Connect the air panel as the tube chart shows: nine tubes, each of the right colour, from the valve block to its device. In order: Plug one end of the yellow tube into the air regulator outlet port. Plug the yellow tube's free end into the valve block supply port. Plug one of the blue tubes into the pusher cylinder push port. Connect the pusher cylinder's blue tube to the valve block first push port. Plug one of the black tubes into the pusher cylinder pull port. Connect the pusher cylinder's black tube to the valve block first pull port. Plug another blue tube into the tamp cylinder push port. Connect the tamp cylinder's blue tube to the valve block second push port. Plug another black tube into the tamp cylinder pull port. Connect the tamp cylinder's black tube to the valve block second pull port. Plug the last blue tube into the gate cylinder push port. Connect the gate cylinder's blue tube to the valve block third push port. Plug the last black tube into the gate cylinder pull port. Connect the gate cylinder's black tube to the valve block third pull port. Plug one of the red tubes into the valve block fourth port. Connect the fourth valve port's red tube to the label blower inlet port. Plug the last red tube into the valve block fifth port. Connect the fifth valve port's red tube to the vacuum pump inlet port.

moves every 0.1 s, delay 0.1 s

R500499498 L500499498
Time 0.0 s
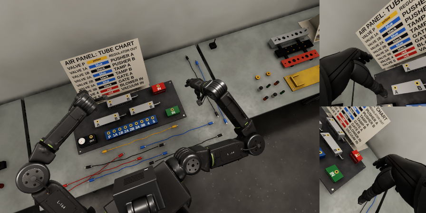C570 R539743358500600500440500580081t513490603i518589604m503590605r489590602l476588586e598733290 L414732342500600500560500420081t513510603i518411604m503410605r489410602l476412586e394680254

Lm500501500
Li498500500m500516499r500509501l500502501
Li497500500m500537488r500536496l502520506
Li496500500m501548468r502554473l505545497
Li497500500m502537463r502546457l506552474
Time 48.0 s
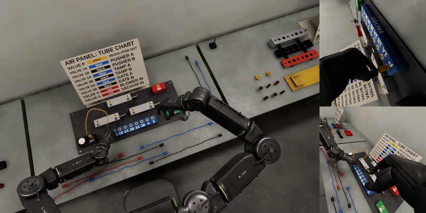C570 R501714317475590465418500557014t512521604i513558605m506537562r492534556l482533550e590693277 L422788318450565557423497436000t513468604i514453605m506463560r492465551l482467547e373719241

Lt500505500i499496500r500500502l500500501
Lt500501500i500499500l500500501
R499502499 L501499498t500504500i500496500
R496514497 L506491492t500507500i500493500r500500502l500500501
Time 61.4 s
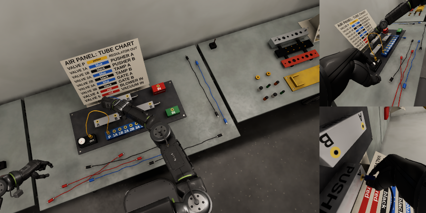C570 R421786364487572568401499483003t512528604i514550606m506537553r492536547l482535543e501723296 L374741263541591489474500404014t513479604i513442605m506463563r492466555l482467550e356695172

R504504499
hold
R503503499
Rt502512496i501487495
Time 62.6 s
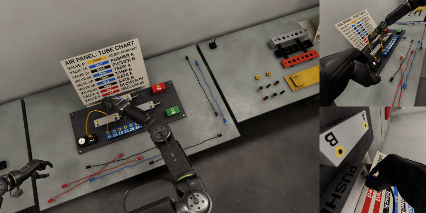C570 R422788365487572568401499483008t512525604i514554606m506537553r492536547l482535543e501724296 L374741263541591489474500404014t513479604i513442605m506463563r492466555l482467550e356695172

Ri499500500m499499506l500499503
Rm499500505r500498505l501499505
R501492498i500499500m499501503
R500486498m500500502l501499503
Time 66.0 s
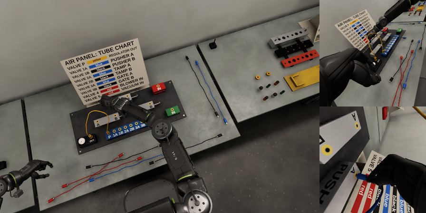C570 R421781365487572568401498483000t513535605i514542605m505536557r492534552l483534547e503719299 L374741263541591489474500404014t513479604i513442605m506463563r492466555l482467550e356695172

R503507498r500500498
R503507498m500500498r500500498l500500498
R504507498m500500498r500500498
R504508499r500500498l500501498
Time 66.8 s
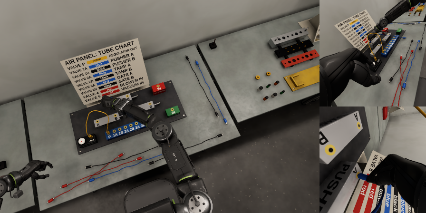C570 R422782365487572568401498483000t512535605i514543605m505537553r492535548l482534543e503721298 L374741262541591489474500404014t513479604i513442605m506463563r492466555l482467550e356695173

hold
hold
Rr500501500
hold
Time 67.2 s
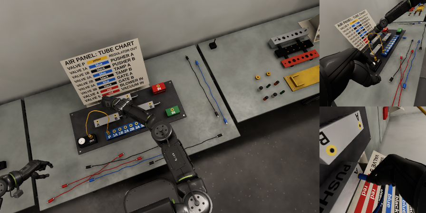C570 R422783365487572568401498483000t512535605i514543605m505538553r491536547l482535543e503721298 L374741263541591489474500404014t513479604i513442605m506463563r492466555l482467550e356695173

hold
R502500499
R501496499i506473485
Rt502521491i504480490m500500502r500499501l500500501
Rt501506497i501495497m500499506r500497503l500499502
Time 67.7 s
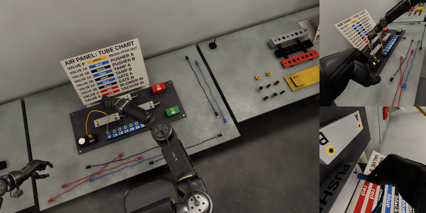C570 R421783365487572568401499483000t512535605i514543605m505537553r492536547l482535543e503720298 L374741263541591489474500404014t513479604i513442605m506463563r492466555l482467550e356695172

R502498498t500495499i499506500r500498507l501498506
Rt500494499i499507500m500500505l500498504
Rt500493499i499506499m500500502
Rt501496500m500500502r500500502l500500501
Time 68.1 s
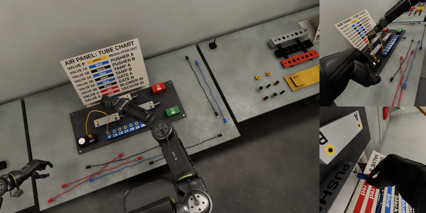C570 R422783365487572568401499483000t512531604i513548605m505537559r492534554l482533548e503720298 L374741263541591489474500404014t513479604i513442605m506463563r492466555l482467550e356695172

Rt501499500i500501500m500500502l500500501
R501497497t500496501i499504501r500500501 L503500500
R503492492t500493500i500508500m500500502l500500501 L510502504
R506487485i500507500e514475513 L517504508
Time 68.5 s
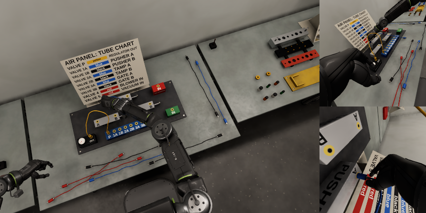C570 R421782365487572568401499483005t513527605i513552605m505537561r492534555l482533549e503719299 L374741263541591489474500404014t513479604i513442605m506463563r492466555l482467550e356695172

R510482479499500500500i500505500e527478515 L525506513
R518473473495502499500l501500501 L536510519501501500500
R527463470492505499500 L546513525
R537457470487508499500 L554515530502502500500
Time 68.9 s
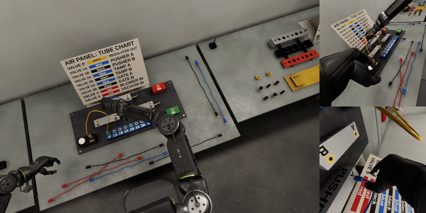C570 R426774357490575565401499485014t513521604i513558605m505537562r492534555l482533550e516712304 L384744269541591489473500404014t513479604i513442605m506463563r492466555l482467550e354695179

R543456471483511499500 L557516532503503500500
R547457473480513498500 L558517533504503499500
R549458474478514498500 L558517532505503499500
R550458475476514499500 L559517532505503499500e500495560
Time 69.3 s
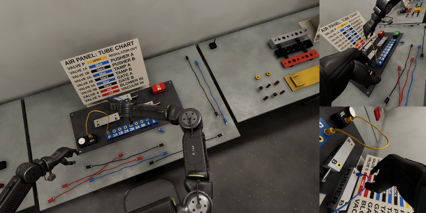C570 R438762349497585553400498497014t513521604i513558605m505537562r492534555l482533550e529705307 L401749279541591490470503405014t513479604i513442605m506463563r492466555l482467550e353695190

R551458476475515500500 L559517532505503499500e504493563
R551458476474515502500 L559517533505503500500e510494566
R551459476474516503500 L559517533505504500500e515500567
R551459476474516504500 L559517533506504499500e519505564
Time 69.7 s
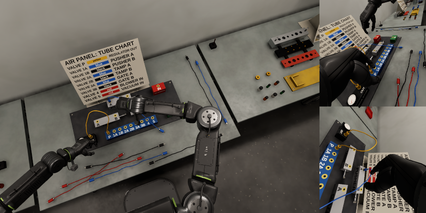C570 R457747339503597525402498517014t513521604i513558605m505537562r492534555l482533550e550694304 L422756291541591493466508406014t513479604i513442605m506463563r492466555l482467550e355694215

R551460476474516505500 L558517532506504499500
R552460476474515506500 L558517532506503499500
R552459476475515507500 L558517532505503499500
R552460476476514508500 L558517533505503499500
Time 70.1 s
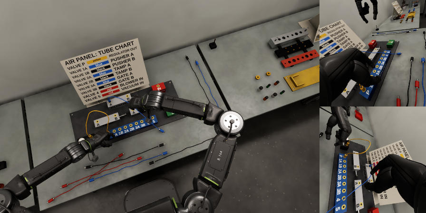C570 R474735331497600497407499536014t513521604i513558605m505537562r492534555l482533550e567690297 L442762302542591496461513409014t513479604i513442605m506463563r492466555l482467550e364699234

R551460476478514509500 L557517533505504499500
R551461475479513509500 L557517533506503499500
R549461476481512509500 L557517533506503498500
R546464477483510508500 L557517533505503498500e549526538
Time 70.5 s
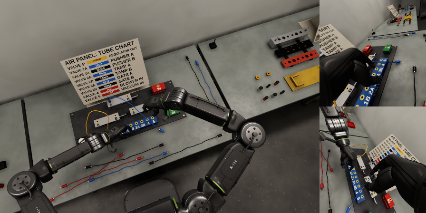C570 R488723323486596477413499549014t513521604i513558605m505537562r492534555l482533550e579690289 L459767312542591498458518411014t513479604i513442605m506463563r492466555l482467550e373707246

R539468479487508507500 L556518533505503498500e553520537
R526479485491505505500 L556519533505503499500
L553522531505502499500
L542529525504502499500
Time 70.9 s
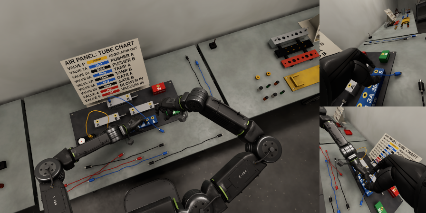C570 R501714317475591466418499558014t513521604i513558605m505537562r492534555l482533550e590690277 L480775324544590500454523414014t513479604i513442605m506463563r492466555l482467550e395715260

R499498498 L530536517504501499500
L518539508
L512536501503500500500
L506525498
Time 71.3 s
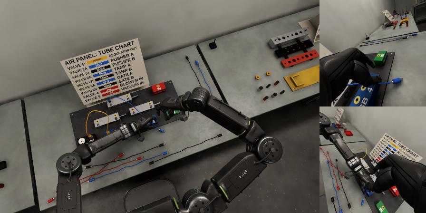C570 R500714317476591465418500557014t513521604i513558605m505537562r492534555l482533550e590690277 L489787328545589502453526416014t513479604i513442605m506463563r492466555l482467550e407722263

hold
L500504499501500500500
hold
hold
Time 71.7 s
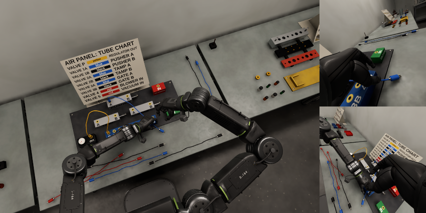C570 R501713317475591465418500557014t513521604i513558605m505537562r492534555l482533550e590690277 L490790328545589503453527416014t513479604i513442605m506463563r492466555l482467550e409724263

hold
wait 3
R499499498 L498498497
hold
R498499498
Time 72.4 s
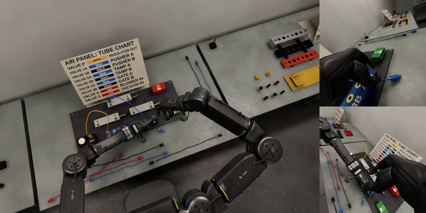C570 R501713317475590465418500557014t513521604i513558605m505537562r492534555l482533550e590690277 L490790328545589503453527416014t513479604i513442605m506463563r492466555l482467550e409724263

hold
hold
hold
L509505493497499501500t500498500i499501500
L518512489495498501500t500496500i500503500m500500499
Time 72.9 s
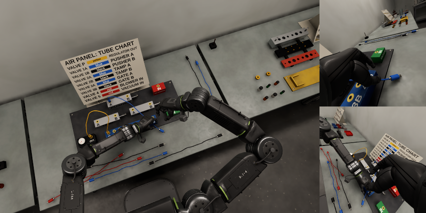C570 R500713317475591465418500557014t513521604i513558605m505537562r492534555l482533550e590690277 L489790328545589503453527416014t513479604i513442605m506463563r492466555l482467550e409724263

L524519486493498501500t500498500i500501500
L523523488493497501500t500496499i500504499
L516524491494498501500t500501500i499500500e524513498
L509523494i500499500m500500501e520513497
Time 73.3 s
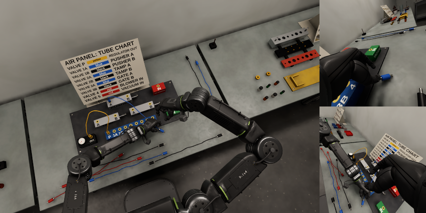C570 R500713317475591465418500557014t513521604i513558605m505537562r492534555l482533550e590690277 L497797324544590497454519413009t513476604i513445605m506463562r492466555l482467550e417730262

L503519496498499500500t500502501e515510497
L501515497e511508497
Le507505498
L499508498499500500500t500495500i500503500
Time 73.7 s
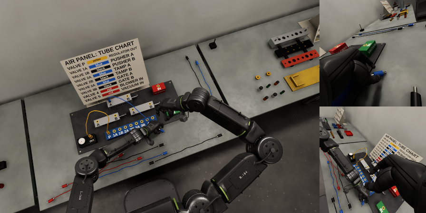C570 R500713316475591466418500557014t513521604i513558605m505537562r492534555l482533550e590690277 L499803323544590496455517412012t513478605i513444605m506463563r492466555l483467549e421733261

Lt500494500
Li500504500
R499501502 Lt500495500i500504500
Lt500495500
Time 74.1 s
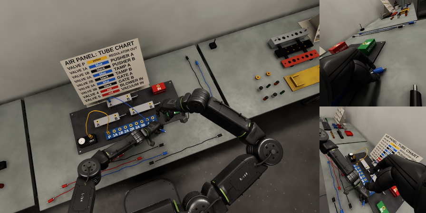C570 R500713315475591466418499557014t513521604i513558605m505537562r492534555l482533550e590690277 L499804324543590497456518412005t513473605i513446605m506463563r492466555l484468547e422733261

Lt500499500i499500500
Lt500492497i501507498m500500499
Lt501487495i502513496m500500497r500500498l498498501
Lt502483494i503516495l499499500
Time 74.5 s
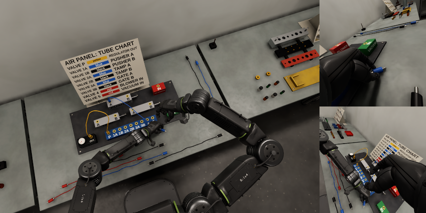C570 R500713315475591466418499557014t513521604i513558605m505537562r492534555l482533550e590690277 L499804324544590498458518411003t513471605i513447605m506463562r492467555l484469546e423734260

Lm500500497r500500498l499499500
Lm500500497r499500498l499499500
L497501494r499500498
Lm500500497r499500498
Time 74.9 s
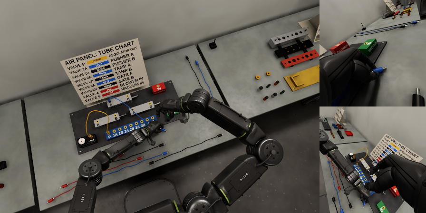C570 R501713315475591466418499557014t513521604i513558605m505537562r492534555l482533550e590690277 L499804325543590498458518411001t513470604i514448605m506463559r492467552l484468543e423734260

hold
Lm500500497r500499498l499499502
hold
hold
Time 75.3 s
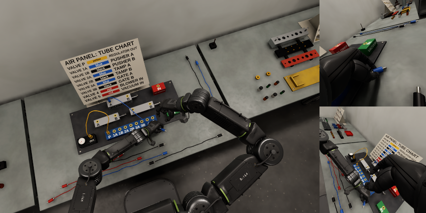C570 R501713315475591466418499557014t513521604i513558605m505537562r492534555l482533550e590690277 L499804325542591498456519412001t513469604i514448606m506463555r492467549l484468542e423734261

Lm500500498r499499499l499499502
hold
hold
hold
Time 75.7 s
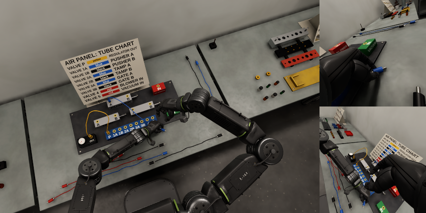C570 R501713316475591466418500557014t513521604i513558605m505537562r492534555l482533550e590690277 L499804325542591498456518412001t513469604i514448606m506463553r492466548l484467541e422733261

Lm500499499r499499499l499499502
hold
hold
hold
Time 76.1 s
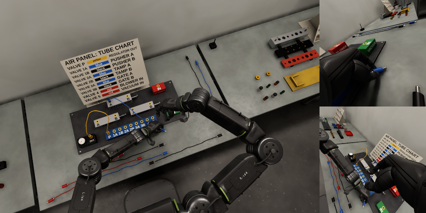C570 R500713316475591465418500557014t513521604i513558605m505537562r492534555l482533550e590690277 L499804324542591497455518412002t513469604i514448606m506462552r492465548l483466541e422733261

Lr500499499l499499501
hold
hold
hold
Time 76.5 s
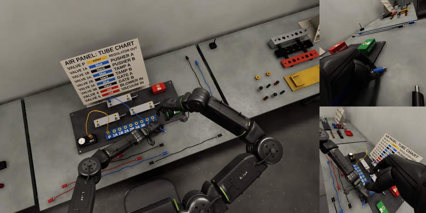C570 R500713316475591465418500557014t513521604i513558605m505537562r492534555l482533550e590690277 L499804324543590496455518412002t513469604i514448606m506462552r492464547l483465541e422733261

hold
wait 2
L496488495499500500500e486503496
L491474495500500503500e476502495
L479462494503501510500
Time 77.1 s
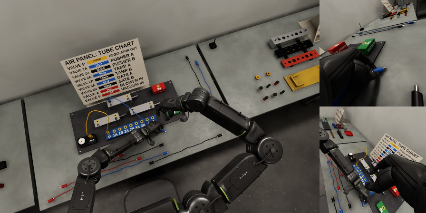C570 R500714317475590465418500557014t513521604i513558605m505537562r492534555l482533550e590690277 L498803324542591496455517412002t513469604i514448606m506462552r492464547l482465542e418734260

L466459494507501518500
L456465494510501524500
L451472494511501527500
L450479495512501528500
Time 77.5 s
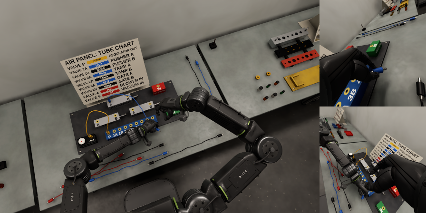C570 R500713317475591465418500557014t513521604i513558605m505537562r492534555l482533550e590690277 L489792323527596501452515414002t513469604i514448606m506462552r492464547l482465542e408731259

L450483495512501529500
L451485495513502529500e478478500
L452487495513502529500e480478500
L452487494513503529500
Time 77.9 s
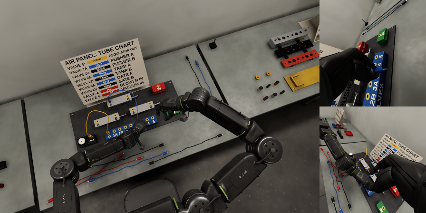C570 R500713317475590465418500557014t513521604i513558605m505537562r492534555l482533550e590690277 L470785322491598517446510416002t513469604i514448606m506462552r492464547l482465542e396723258

L451488494514503529500
L450488494515504529500
L448489494515504529500e481486493
L447491494515504527500e480487491
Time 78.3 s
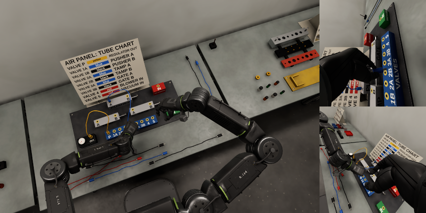C570 R500713316475590465418500557014t513521604i513558605m505537562r492534555l482533550e590690277 L453781321462586534440506420002t513469604i514448606m506462552r492464547l482465542e390718256

L447495495514504525500e480490489
L453504495512503521500e483497488
L462512496509502516500
L476519497t501490497i500511497
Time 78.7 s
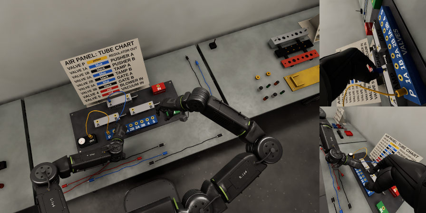C570 R500713316475591465418500557014t513521604i513558605m505537562r492534555l482533550e590690277 L435779320443566549436501423002t513469604i514448606m506462552r492464547l482465542e383716252

L488521498t501494498i500507498m500500501l500500501
L495516498m500501502r500500501
Lt501493498l500500502
hold
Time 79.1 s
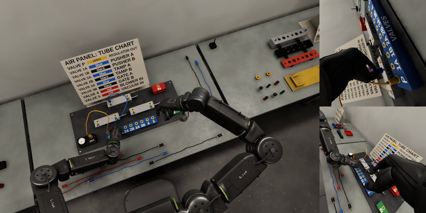C570 R500714317475591465418500557014t513521604i513558605m505537562r492534555l482533550e590690277 L431785320440562551435500424003t512470604i513448606m506462553r492464547l482465543e383719251

hold
hold
hold
hold
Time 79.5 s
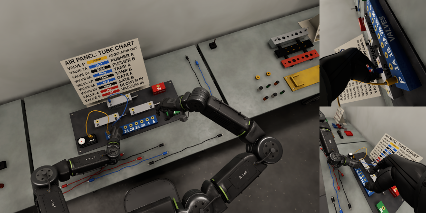C570 R500713317475591465418500557014t513521604i513558605m505537562r492534555l482533550e590690277 L431786320440562551435500424002t512470605i513448606m506463554r492464548l482465544e383719251

L500500500
hold
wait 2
L500502498500500498500
L500505497500500495500
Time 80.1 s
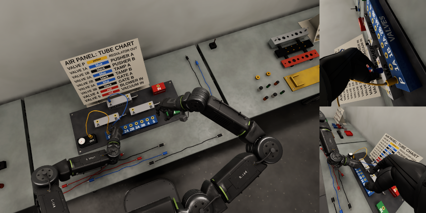C570 R500714317475591465418500557014t513521604i513558605m505537562r492534555l482533550e590690277 L431786320440562551435500424002t512470605i513448606m506463554r492464548l482465544e384720251

L500507497t501493498i501506498m500500501r500501501l501501501
L500507498
L499506498m500500502
L499505499
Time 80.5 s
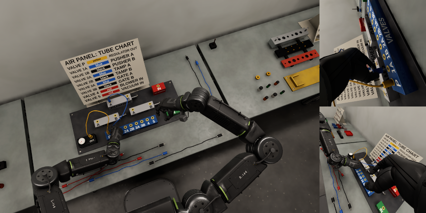C570 R500713316475591465418500557014t513521604i513558605m505537562r492534555l482533550e590690277 L431789320443565551436503424002t512470605i513448605m506463555r492465549l482466545e383721250

L499504499
L500504499t501494498r500500501
hold
Lt502493498i501508498
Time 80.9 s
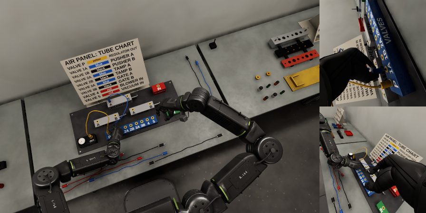C570 R500713316475591465418500557014t513521604i513558605m505537562r492534555l482533550e590690277 L431790320443564551436503424002t511470604i513448605m506463556r492465550l482466545e384722250

Lt502492498i501509498m500500499r500500499
Lt502491497i501510497r500499498l500499499
Lt503490497i502511497m500500498
Lt503488496i502512496l500499498
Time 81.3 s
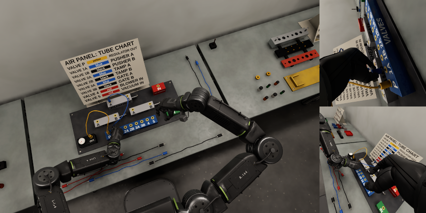C570 R500714316475591465418500557014t513521604i513558605m505537562r492534555l482533550e590690277 L431790320443564551436503424001t511470604i513448606m506463555r492464548l482465544e384722250

L499499499m500499498r499499499
L499496499
L499495499t504489497i502511497r500500499
L500496498t503491497i502509497r500500499
L501497497t502494498i501506498
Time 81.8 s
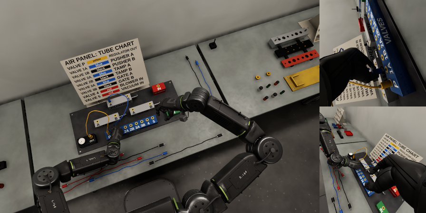C570 R500714317475590465418500557014t513521604i513558605m505537562r492534555l482533550e590690277 L431789320443565551436503424002t512470604i513448606m506462553r491464548l482465543e383722250

Lt501495499i500505499m499501502r500501501l500501501
Lm499501503r500501502l500501502
Lr500501503
Li501506498m500500502l501500502
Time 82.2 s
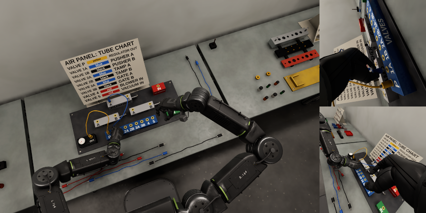C570 R500713316475591465418500557014t513521604i513558605m505537562r492534555l482533550e590690277 L431789320443565551436503424002t513470605i513447606m505463555r492465549l482466544e383722250

hold
L499500498
L499500497
L498500496e499497501
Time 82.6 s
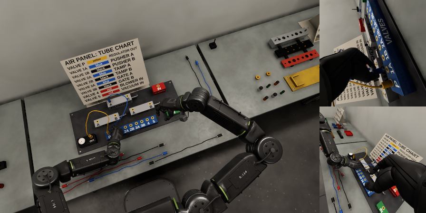C570 R500714317475591465418500557014t513521604i513558605m505537562r492534555l482533550e590690277 L431789320443565551436503424002t513470605i513448606m505463556r492465550l482466546e383722250

hold
L499501498
L500502499
L500503499
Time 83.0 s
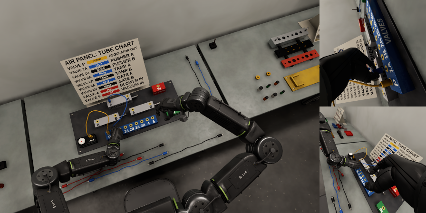C570 R500714316475591465418500557014t513521604i513558605m505537562r492534555l482533550e590690277 L431789319443564551436503424002t513470605i513448605m505463556r492465550l482466546e383721250

L500503499
hold
L499501499
hold
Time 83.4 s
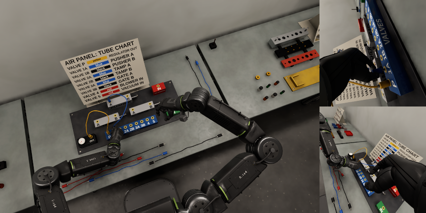C570 R500713316475591465418500557014t513521604i513558605m505537562r492534555l482533550e590690277 L431790319443564551436503424002t512470605i513448605m505463556r492465550l482466546e384722250

hold
L499502499
L499503498
L499504498
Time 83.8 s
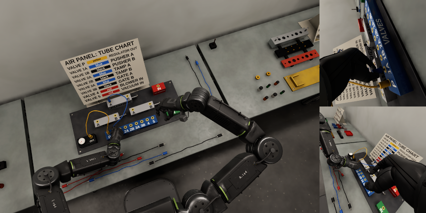C570 R500714316475591465418500557014t513521604i513558605m505537562r492534555l482533550e590690277 L431790319443564551436503424002t512470605i513448605m505463556r492465550l482466546e384722250

L499504498t501493498
Lt501492498i501508498r500500499
Lm500500499l500500499
Lt500501500i500501500m500500501r500500501l500501500
